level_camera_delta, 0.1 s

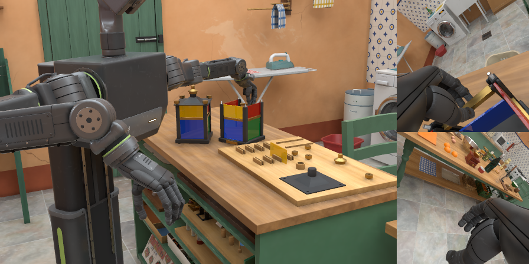R -83 345 723, 0 100 0, 99 0 -17, 40, tips 13 13 104, 18 66 105, 3 66 106, -10 66 102, -23 68 92. L 220 408 1961, 0 100 0, -63 0 -78, 7, tips 12 -29 105, 21 -48 106, 4 -49 105, -9 -36 47, -18 -35 42. Base. Camera 572, -1 26 96, 100 3 0

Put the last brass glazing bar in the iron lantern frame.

R500500500500500500501t500500500i500500500m500500500r500501500l500500500 L501529500500500500493t502485495i498508497m500505498r500500500l500500500 B500500500
